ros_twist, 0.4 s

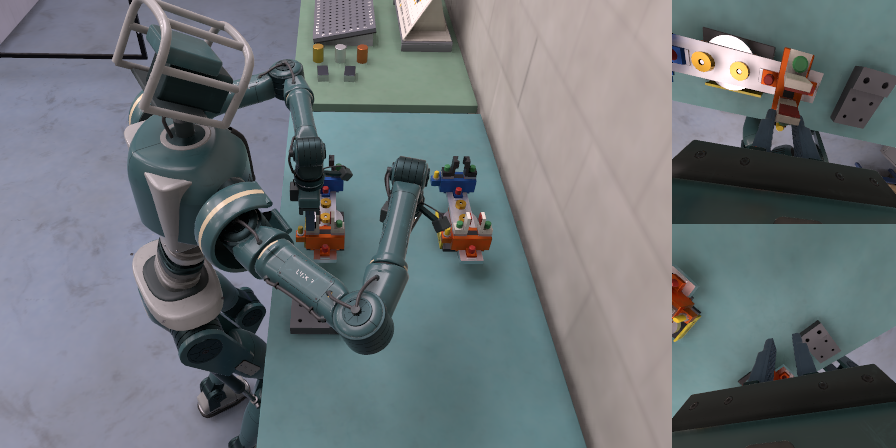R 337 -343 224, -1 0 -100, -85 -53 1, 24. L 256 -104 148, 0 0 -100, -51 -86 0, 24. Base. Camera -212 -964 1110, 38 60 -70, 85 -52 2

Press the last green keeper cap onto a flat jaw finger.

right_twist: {linear: {x: 0.000, y: 0.000, z: 0.000}, angular: {x: 0.00, y: 0.00, z: 0.00}}
right_gripper: {position: 0.064}
left_twist: {linear: {x: 0.001, y: 0.004, z: 0.059}, angular: {x: 0.00, y: 0.00, z: 0.00}}
left_gripper: {position: 0.064}
cmd_vel: {linear: {x: 0.000, y: 0.000}, angular: {z: 0.000}}
